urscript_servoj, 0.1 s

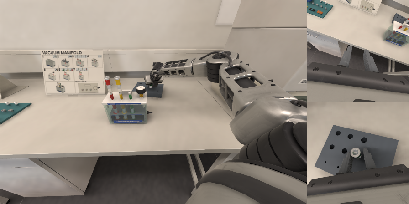R joints 100 48 -119 66 -105 40 47, 668 -422 54, 64 -18 -75, -27 -96 0, 30. L joints 95 93 -59 139 -84 66 27, 374 255 259, 71 -34 -62, -43 -90 0, 32. Torso joints 404. Base. Head -35 36. Camera 112 -51 392, 66 -47 -59, -58 -82 0
servoj([1.7467, 0.8436, -2.0688, 1.1517, -1.8381, 0.7004, 0.8237]) # right
rq_move(186) # right
servoj([1.6617, 1.6227, -1.0321, 2.4309, -1.4707, 1.1505, 0.4744]) # left
rq_move(181) # left
set_torso([0.404])
set_base([0.000, 0.000, 0.0000])
set_head([-0.6173, 0.6314])

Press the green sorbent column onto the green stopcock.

servoj([1.7472, 0.8434, -2.0686, 1.1514, -1.8405, 0.6990, 0.8246]) # right
